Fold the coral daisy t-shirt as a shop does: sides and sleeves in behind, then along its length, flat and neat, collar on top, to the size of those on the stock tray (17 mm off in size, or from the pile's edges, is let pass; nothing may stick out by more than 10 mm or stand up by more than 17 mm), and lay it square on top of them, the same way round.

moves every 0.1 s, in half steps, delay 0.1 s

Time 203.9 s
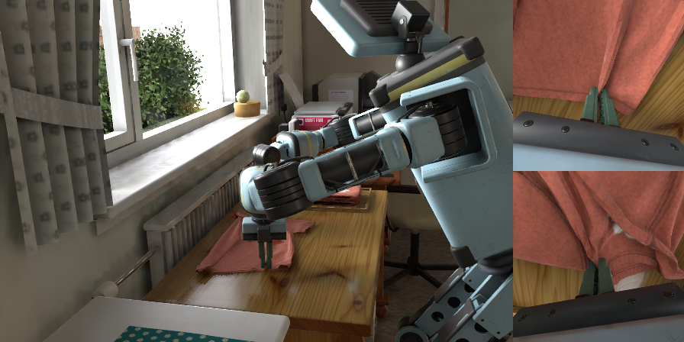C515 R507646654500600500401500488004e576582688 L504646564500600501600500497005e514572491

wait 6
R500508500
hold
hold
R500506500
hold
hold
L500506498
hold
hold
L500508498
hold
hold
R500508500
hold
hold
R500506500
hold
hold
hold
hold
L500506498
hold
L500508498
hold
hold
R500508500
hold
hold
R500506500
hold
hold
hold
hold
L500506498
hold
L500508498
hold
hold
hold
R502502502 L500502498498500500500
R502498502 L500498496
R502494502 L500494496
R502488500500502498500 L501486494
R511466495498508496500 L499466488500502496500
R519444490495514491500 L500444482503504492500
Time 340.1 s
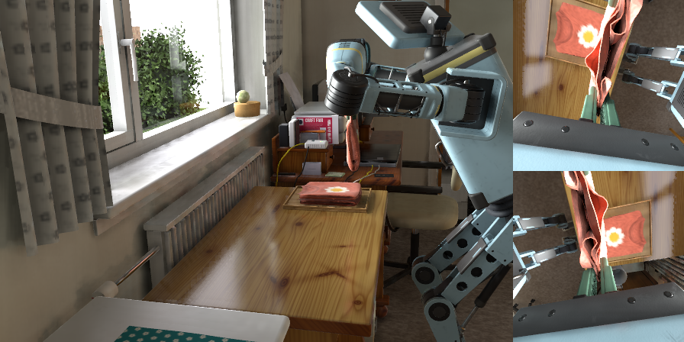C515 R584567700497599487403500523008e604539777 L577567668503599513597500477007e560537589

B507485501
B506487500
B504490500
B503493500
hold
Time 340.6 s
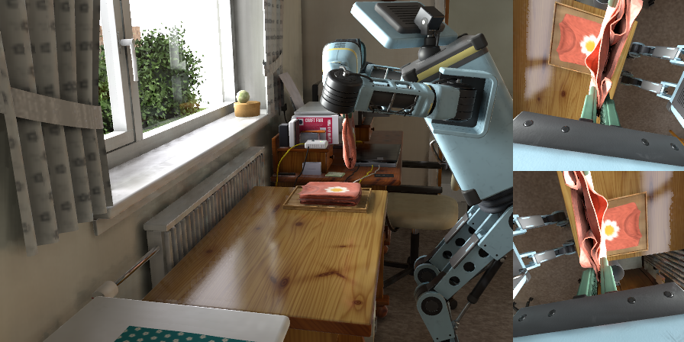C515 R582567708497599487403500523008e602539785 L575567676503599513597500477007e559537597

hold
hold
hold
hold
hold
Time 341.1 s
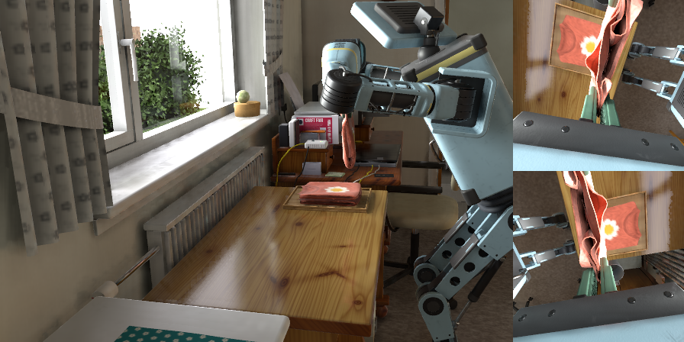C515 R582567709497599487403500523008e602539786 L575567677503599514597500477007e559537598

hold
hold
hold
hold
R500508500e494520497 L500508500e495522505
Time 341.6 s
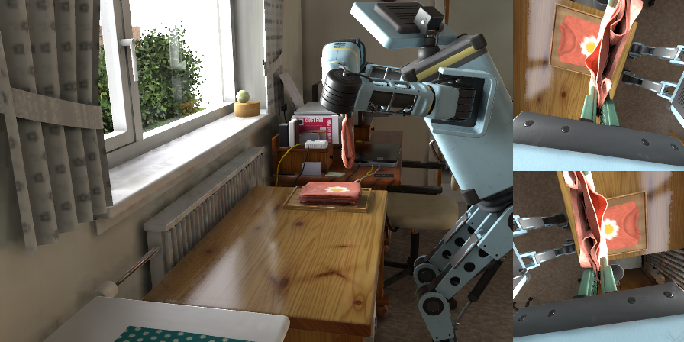C515 R582567709497599487403500523008e602539786 L575567677503599514597500477007e559537598

R500524500500500498500e487552492 L500524500500500498500e488554513
R498542500e481574490 L500542500e486576516
R498550500e483580492 L498550500e486582516
R500550500e485574492 L500550500e488576517
R500546500e487566494 L500546500e490566515
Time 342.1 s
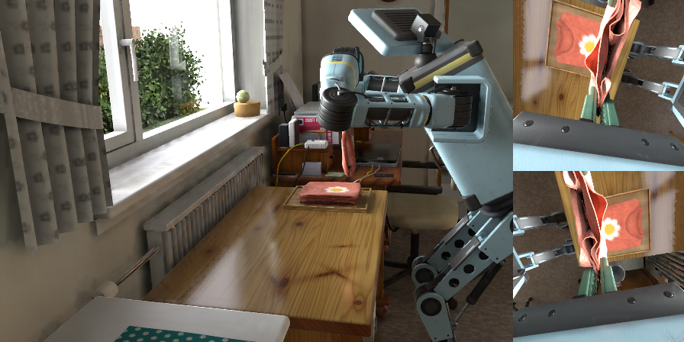C515 R582575709498599487403501523008e599553784 L575575677504599514597499477007e556551601

R500544500e489562493 L500544500e490562513
R500540500e489556493 L500540500e492558513
R502534498e489552493 L502536500e492554513
R502526500e489546493 L502526500e492546515
R500512500500500502500e491530493 L500512500500500502500e494528513
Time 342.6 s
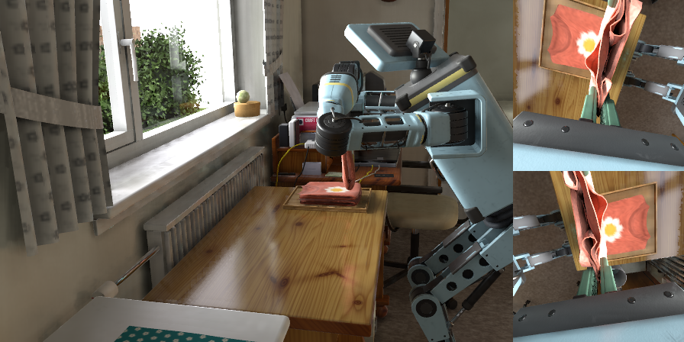C515 R582587709498599487403501523008e596569782 L575587677504599514597499477007e554568604

hold
hold
hold
hold
L500500500
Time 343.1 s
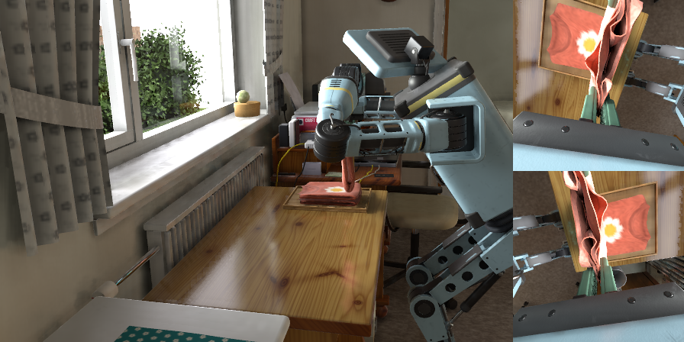C515 R582588709497599487403500523008e594572781 L575588677503599514597500477007e553572606

hold
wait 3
R507502509500500498500 L507502507500500498500
R514504516e514492522 L514504514498502496500e499488510
R518506518498500496500e519486528 L516506518498502496500e499484508
R518504518498502496500e521488529 L516504518e499480512
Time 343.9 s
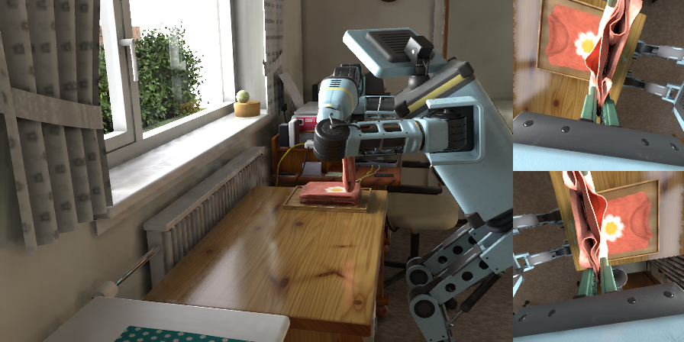C515 R584589710498599487403501523008e596572783 L576589678504599513597499476007e553571607

R518504518e519490526 L516504518498500496500e499484512
R518506516500500496500e519490524 L514504516498502496500e497484508
R515506510e514490518 L513506510500502496500e500486502
R510508503498500496500e511490511 L510508501500500496500e501488492
R510508497498500496500e507490509 L508508497e503490494
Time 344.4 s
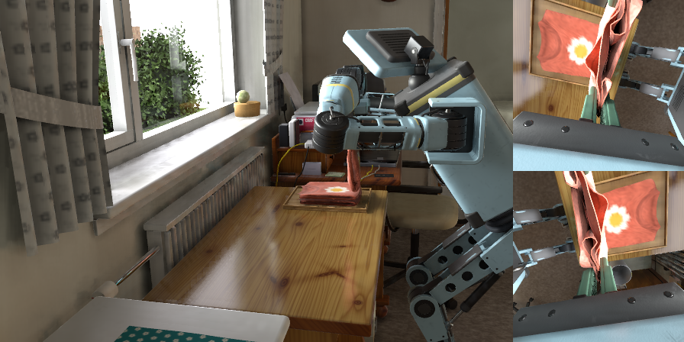C515 R588590714500599486403504524008e601569790 L580590683507599512597496475007e553566609

R510508497e507488507 L510508497498500498500e499490490
R510508499500500496500e507488507 L510508497498500496500e501486494
R508508499498500496500e505492507 L508508497498500496500e503490492
R502510498499500494500e503500504 L502510498499500494500e500500496
R498510500499500494500 L498510500499500494500
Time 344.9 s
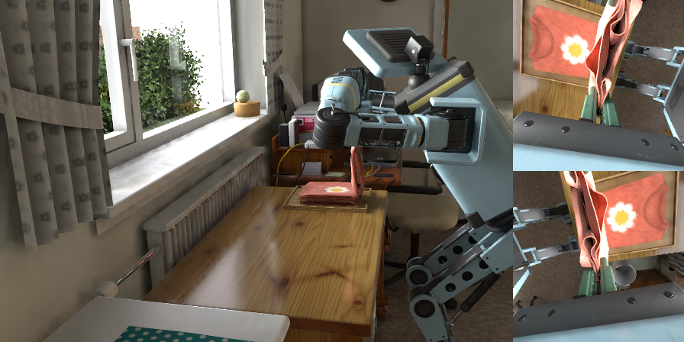C515 R591592714503599485403507524008e602566792 L583592682510599511597493476007e553563607

R496512502499500492500 L496512502499500492500
R496512502497500492500 L496510502499500492500
R496510502497500492500 L496510502499500492500
R496510502499500492500 L496510502497500492500
R490510501499500492500 L490510503497500492500
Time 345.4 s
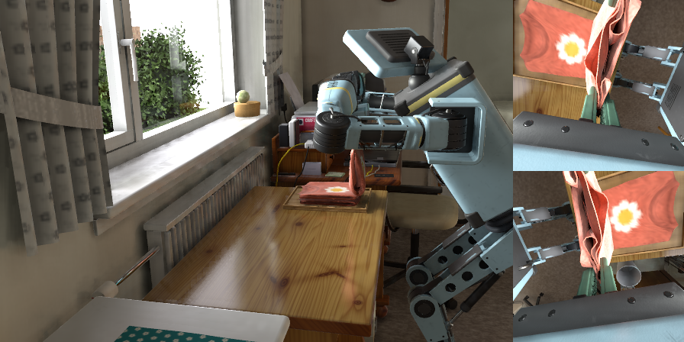C515 R590595714510598483404514523008e603569793 L582595682517598510596486476007e553566607

R486510502497502492500 L485510504497500492500
R483508504497500492500 L481510504499500492500
R481508506499500492500 L483508504499500492500
R481508504499500490500e498500498 L483508504497500492500
R483510504499500490500e500496500 L483508504497500492500
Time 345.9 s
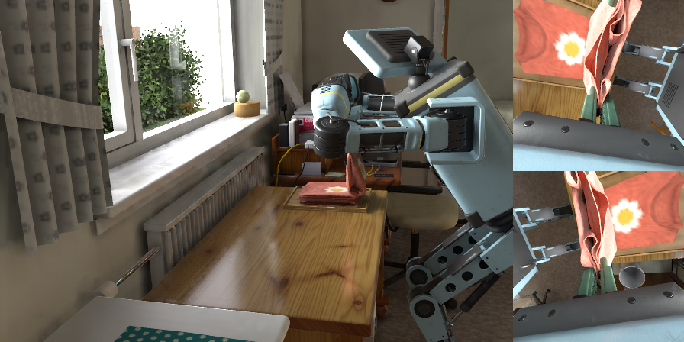C515 R586598715518597481405522524008e602572792 L578598683525597508595478476007e553570607

R483508504497500492500e502492502 L481508504497500490500
R483508504497500492500e500496500 L481510504499500490500
R479510504497500492500e497500496 L479510506499500492500
R477512505499500490500e493508491 L477512505497500492500
R477512505497500490500e493512491 L477514505497500490500
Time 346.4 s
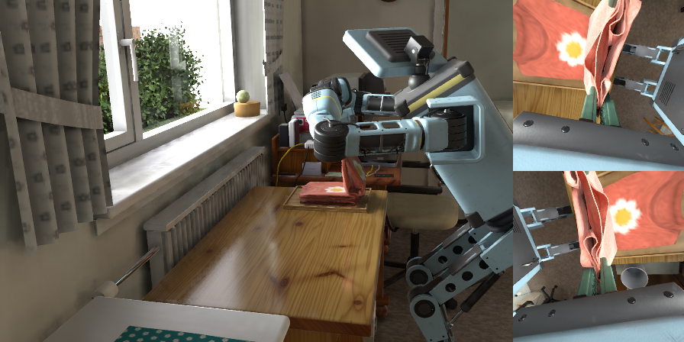C515 R581600716526594479408531523008e602571792 L573600684533594506592469476007e553573608

R477512505497500490500 L477514505497500490500e500496504
R477514505497500490500 L477512505497500490500e500484504
R477512505499500490500 L477510507497500492500e499490506
R477514505499500490500e493500491 L477512507497500490500
R477514505497500490500e495490493 L477514505499500490500
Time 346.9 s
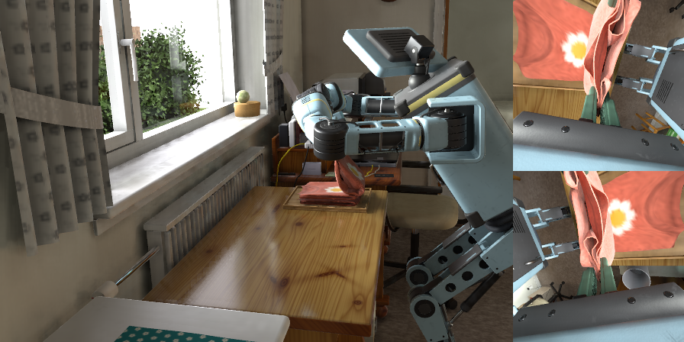C515 R575604718535591477411540522008e600574789 L567604686542591503589460477007e553572610

R477514505497500492500e495492493 L477516505499498490500
R477520505497502492500e493506491 L479522506497500492500
R477522505497502490500 L479522506497500492500
R479522506497500490500 L477522505497500490500
R479522504499498490500 L477522505497500490500e500502516
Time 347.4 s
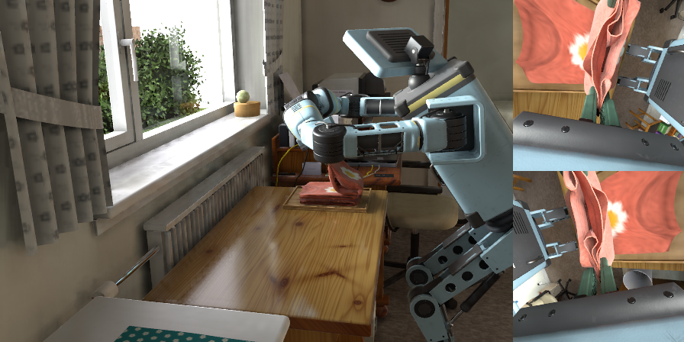C515 R569608719543586475415549521008e598574787 L561608687550587502585452478007e553575614

R477522505499500490500e490500485 L479522506497500490500e500492516
R477522505497500490500e490490485 L477520505497500492500e500496518
R479520506497500492500e490496487 L479520504499500492500e500504520
R488512503 L488514503499500494500
R496504500500500498500
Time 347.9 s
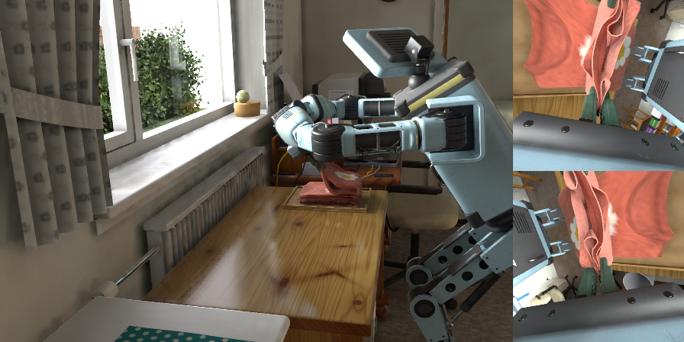C515 R563614721551581473420557520008e595575783 L555614689558581500580443480007e553576618

hold
hold
hold
hold
hold
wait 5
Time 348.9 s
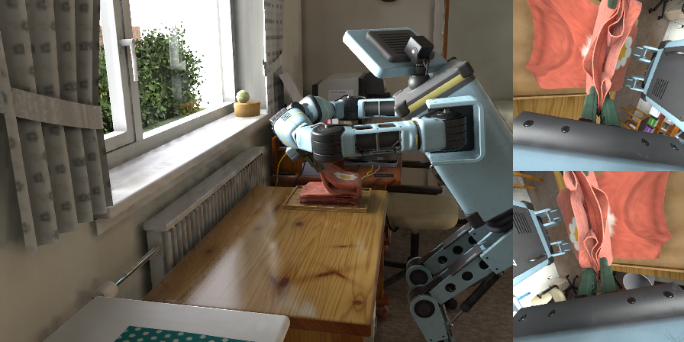C515 R563615721552581473421557520008e595575782 L555615689559581499579442480007e553576619

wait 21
R496508502498500496500 L494508503498500496500
R489518505499502492500 L487518505499500492500
R485522504497502490500 L485522504499500492500
R485520504497500492500 L485522504497500492500
R488520503499500492500e492506483 L487522505497500492500
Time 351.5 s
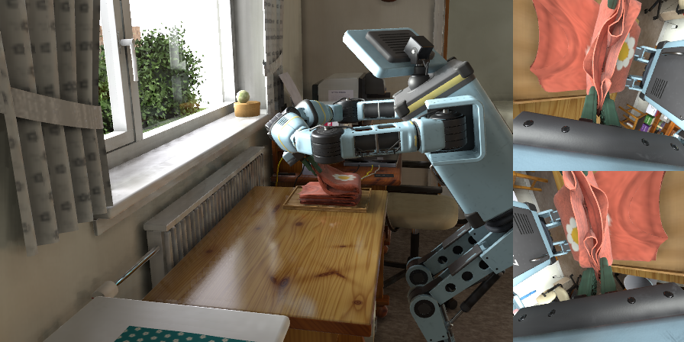C515 R560618722556578471424562519008e594577780 L552618690563578499576438481007e553578622

R487522505499500492500e492500483 L487522505497500492500
R488520503499500492500e490500481 L488520503499500494500
R490520503499500494500e492502483 L490520503499500494500e502502516
R490518503499500494500e492504485 L490518503499500494500e504498521
R489518505499500494500 L490516503498500496500e504498521
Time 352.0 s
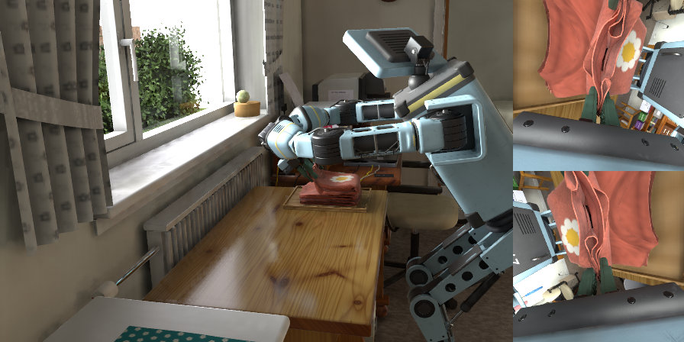C515 R557624722561573470428567518008e591578775 L549624691568573497572432482007e554580628

R490518503499500494500 L490518503498500496500e506506521
R490518501498500496500 L490520503499500494500e507508523
R492516501498500496500 L492516503
R494512501 L492510501498500498500
R496510502500500498500 L494510499498500498500
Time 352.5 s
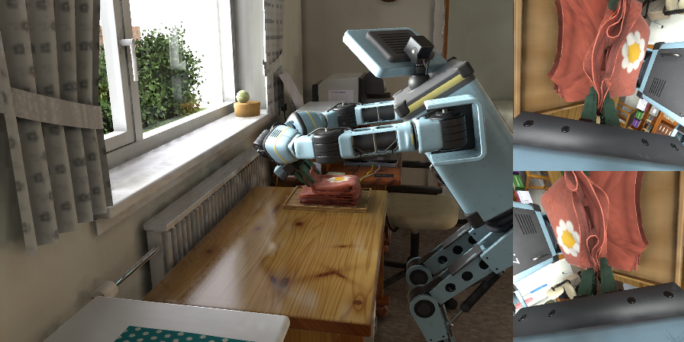C515 R555628723565570469432571517008e589581771 L547628691571570496568429483007e556581634

R494510501500500498500 L496512502
R494512501500500498500 L496512502500500498500
R496512502500500498500 L494510501
R496512502500500498500 L494510501498500498500
R496510502500500498500 L496510502498500498500
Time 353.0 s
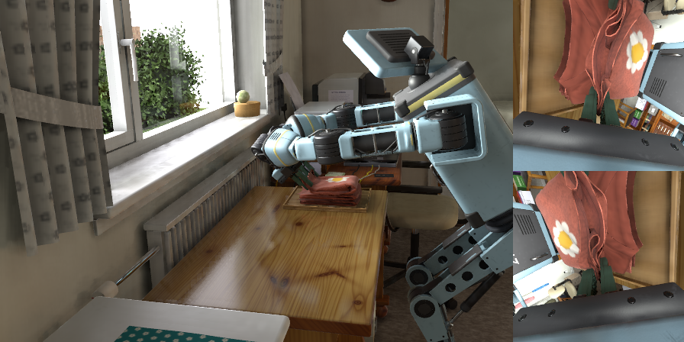C515 R553631723566568469433572517008e588582768 L545631692573568496567428483008e557583638

R496508502 L498508502
R498504500
R500504500500500500500
hold
R500502500500500500507 L500502500500500500507
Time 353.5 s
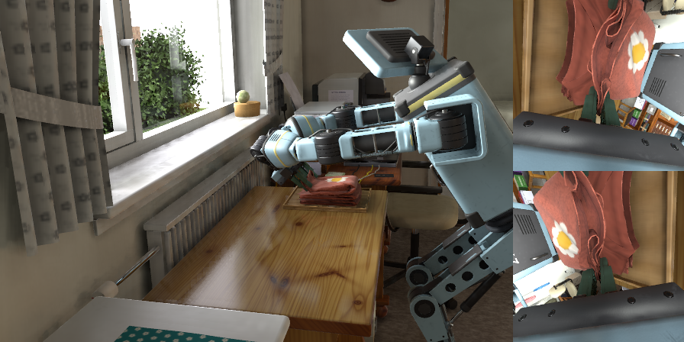C515 R553632724567567469434573517008e588583766 L545632692574567496566427483008e558584640

R502500498 L500500498
R504498498500500500509 L502496498500500500507
R504496498 L504494498
R504496498500500502506 L504494498500500500506
R504494498 L506494499
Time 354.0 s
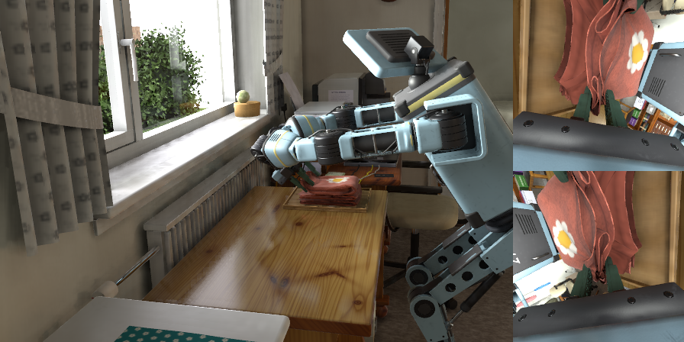C515 R554631723567567469434574517025e588583766 L545631691574567496566427484027e557584639

R504494498500500500507 L506494501502500500506
R504492498 L504494498
R504496498 L504494498
R502496500 L502494498
R502496500
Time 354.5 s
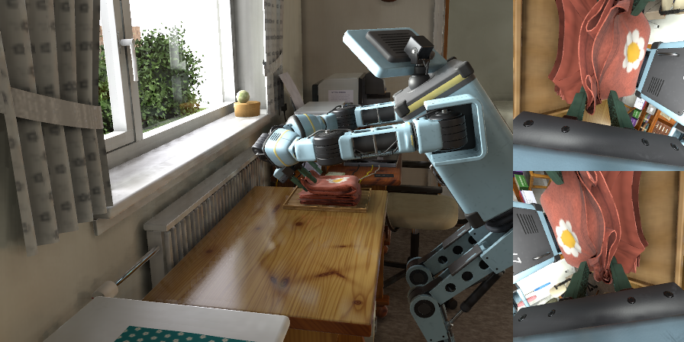C515 R555630723567567469434573517034e589583768 L547629691574568496566427483034e556583636

R500496500 L500498500
R498498500500500500505 L500500502498500500505
R494498501500500502500 L496500502500500502500
R490500503500500502497 L490500503
R488500503500500502500 L486498502
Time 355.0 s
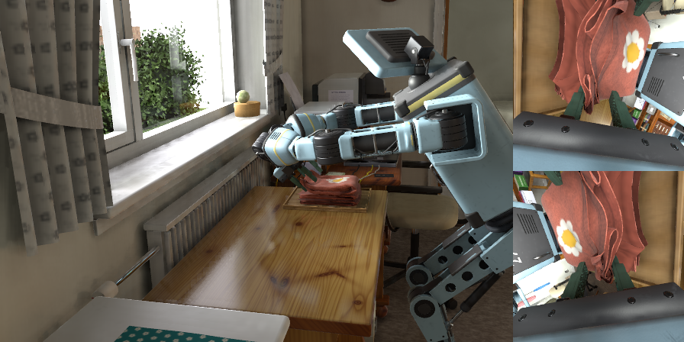C515 R554629723566568469433573517039e589582768 L546629691573568496567427483039e557583636

R486500502502500502500 L486500502500500502500
R485500504 L488500503
R488500503500500502500 L487500505502500504500
R488502503500500502500 L485500504502500504503
R488500503502500504500 L485500504
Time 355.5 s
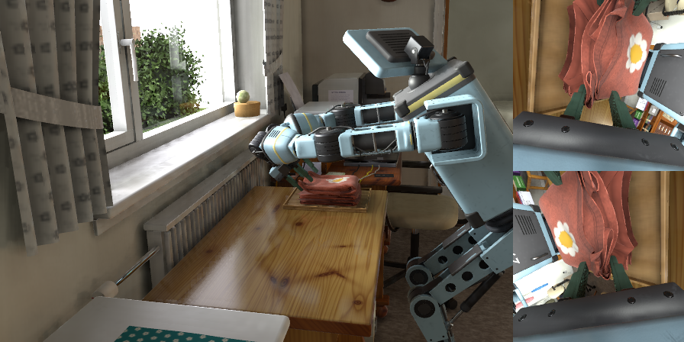C515 R550629724565569469432572517036e587582765 L542629692572570497568429483039e558582640

R486500502501500506500 L488502503502500504496
R485502504501500508500 L486502502501500508500
R486502502503500508500 L486500502501500510500
R485502504503500508500 L487500505503500510500
R485502504503500510500 L485502504503500508500
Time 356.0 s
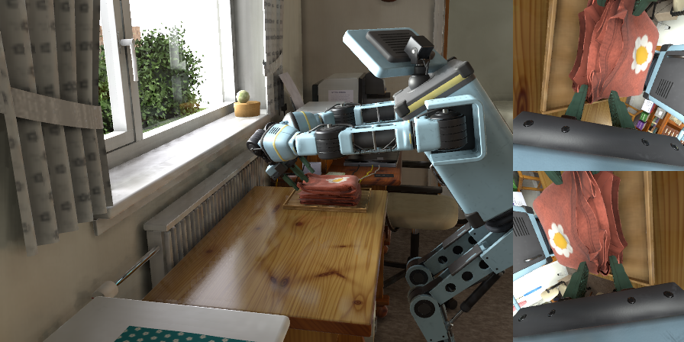C515 R547629725561574470428567518036e587581763 L539629693567574497572433482036e558580643

R486500502503500510500 L485502504503500508500
R485500504501500508500 L485502504501500510500
R486500502501500508500 L486500502501500510500
R488500503503500510500 L488498503503500510500
R490496503503500512500 L490496503505500511500
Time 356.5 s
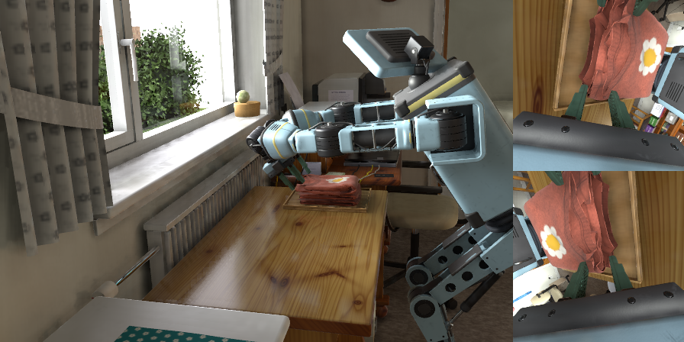C515 R543629726554579472423560519036e586579763 L535629694561579499578440481036e558579643

R492496503503500512500e506484519 L492496503503500512500
R492496501503500512500 L492496503503500512500
R492496503503500512500 L490496503503500512500
R492496503503500510500 L490494501503500510500e496484481
R494496501501500506500 L496496502503500506500
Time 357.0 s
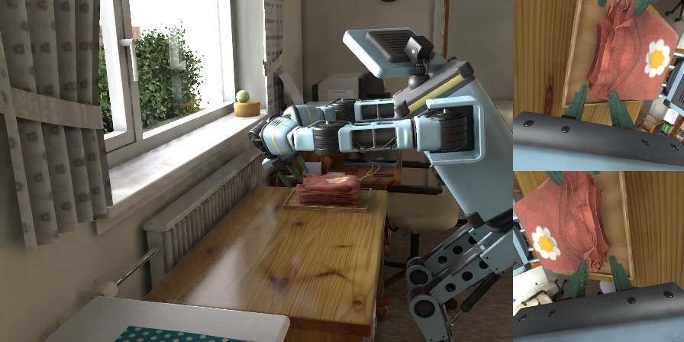C515 R540628727545586474416550521036e587576767 L532628695551586501584450479036e556577638

hold
hold
hold
R500492502502500504505 L498492500500500504504
R500482502503500510509 L496482498501500508509
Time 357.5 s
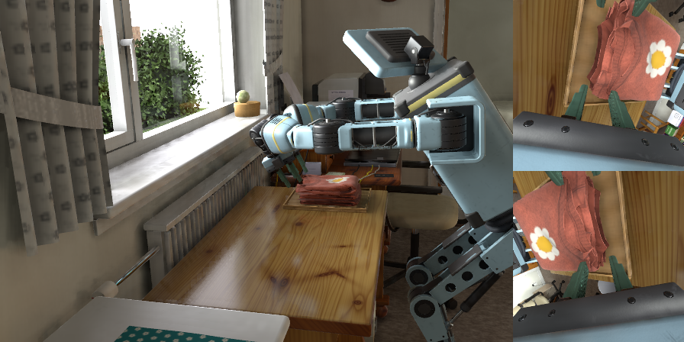C515 R540628727543587475415549521036e588575768 L532628695550587502585452478038e556575637

R502476502503500512500 L498476498503500510500
R502478502503500510505 L498476498503500510505
R500478504503500510500 L498478498501500510500
R500476502503500510510 L500478496501500510510
R512472501505500513500 L509472493503500512500
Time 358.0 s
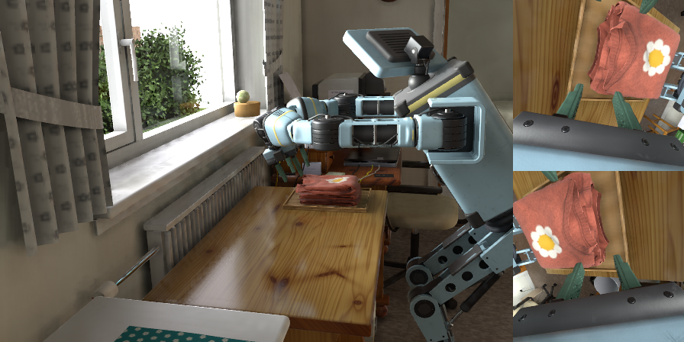C515 R540622728533591477411538523057e590571774 L531622694541591503589461478057e554571631

R524470499504500515510 L520468488504500517510
R530466500504500519500e529472548 L526466485504500519500
R532466500504500519510e529470544 L528464487504500517510e498470447
R530464500504500517500e528472538 L528466487506500517500e500468452
R530468500504500517506 L528468485504500517506
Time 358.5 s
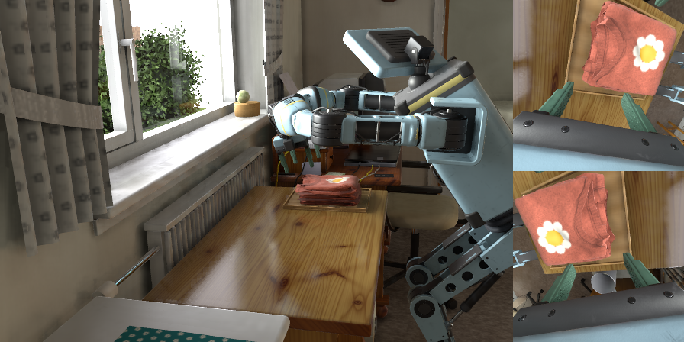C515 R546613727519596481406523524080e596565784 L537613691526596507594476477080e553565618

R530476500505500513500 L530476485503500512500
R532484500505500509506 L530482487501500510506
R532488500505500507500 L529488489499500510500
R534488498505500507506 L529488489497500510506
R534488500505500509500 L532488488497502508500
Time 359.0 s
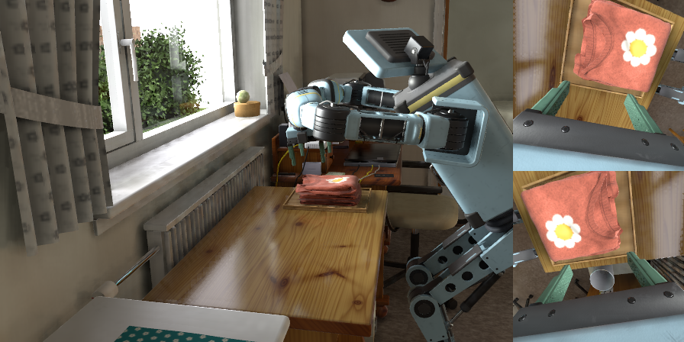C515 R555608727508599486404512525097e602560791 L545608688514599508596488476098e554560609

R532488500505498509506 L530488487499502508506
R532490500505498507500 L530490487499500510500
R534490498505500507506e513484510 L532490488497500510506
R534488500507500507500e515482510 L532488488497500508500e504480486
R530490500505500507500e513484510 L528488487499500508500e505480489
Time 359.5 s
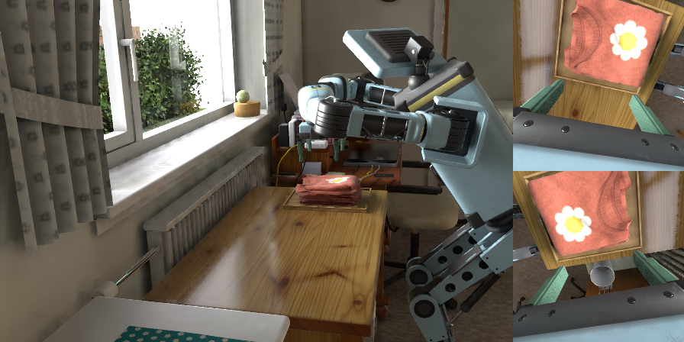C515 R564605727500600491403503525110e606557795 L553605684505600507597497476110e554556605

R518494500503500504500 L517494492
hold
hold
hold
hold
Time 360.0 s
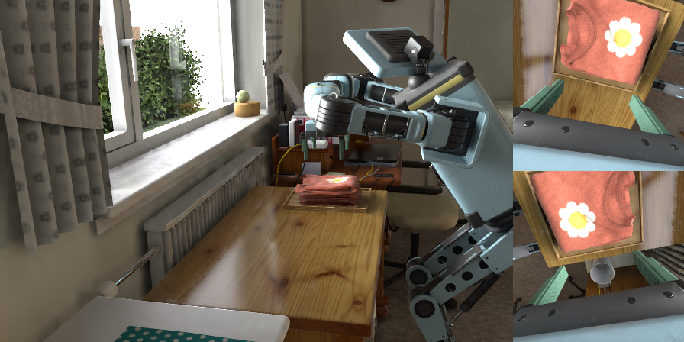C515 R567604727498600494403499525110e608555796 L556603683502600507597499476110e555554603

hold
R490510497498500500482 L493510505500500500482
R483518494496500500463 L487520510502500500463
R479524493 L484524514
R477522493498498502465 L486522514504500500462
R477522493496498502500 L486522512
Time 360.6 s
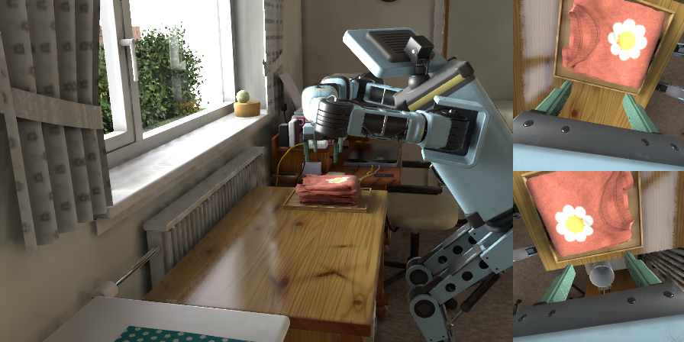C515 R564607726498600492403500525076e606557795 L554607685502600507597500476079e555556604

R478522495496500502475 L485524510504502500472
R478524495 L484524512504502498500
R479524493498500502477 L486524512504500498477
R479522493496500500500 L486522512
R478522495496500500477 L484522512504500500477
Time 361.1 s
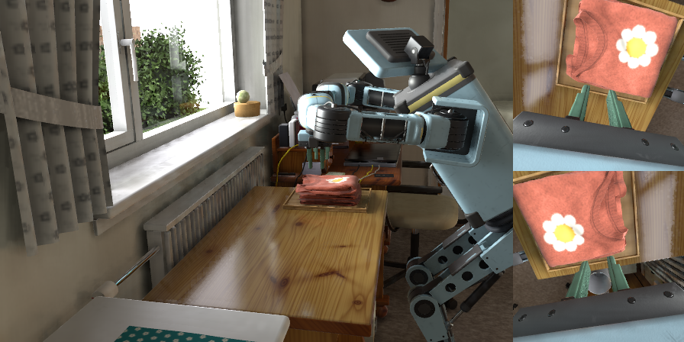C515 R558613724497599489403500524023e604561793 L550613688503599511597500475023e554560606

R478524495496500502500 L484522512
R479524493 L486524512502500500500
R485528494 L489528511502500500500e499508508
R489532495 L491532507
R491532495 L493534505
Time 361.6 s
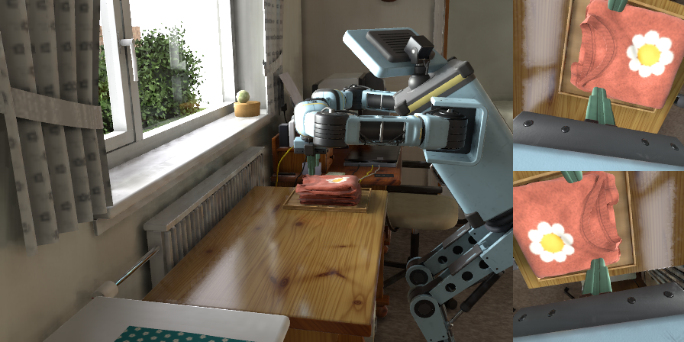C515 R553620723497599487403500524000e601565791 L546620692503599513597500475000e553564608

R494534497 L495534507
R496526500 L496526503
R498518500 L498516502
R500512498 L500514500
R500512498 L500514500
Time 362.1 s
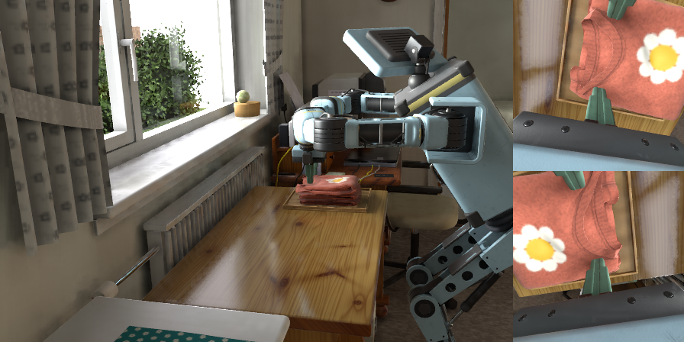C515 R551627722497599487403500524000e600569790 L545627693503599513597500475000e553568610

R500514500e500500500 L500514500
R500514500 L500512500
R500514500 L500514500
R500514500 L500512500
L500508500
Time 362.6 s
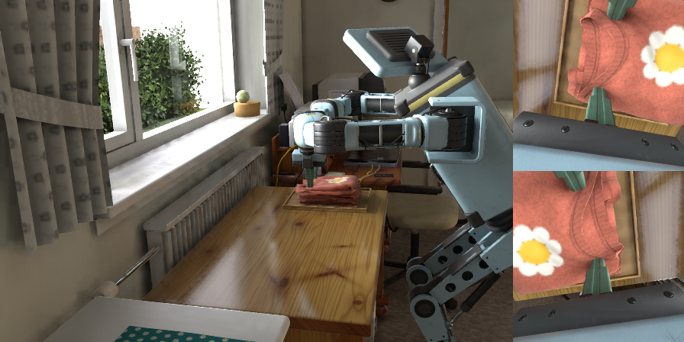C515 R551631722497599487403500524000e600570790 L545631693503599513597500475000e553570610

hold
hold
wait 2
R498500502498500500500 L498500502
R496500502 L496500502
R496502502 L496500502
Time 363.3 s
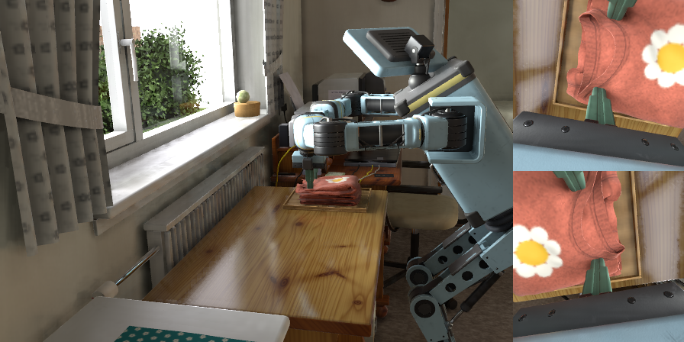C515 R551632722497599486403500524000e600571790 L545632693503599513597500475000e553570610

R496502502 L494502501
R496500502
R496500502 L496500502
R496500502 L496500502
R496502502 L496500502502498498500
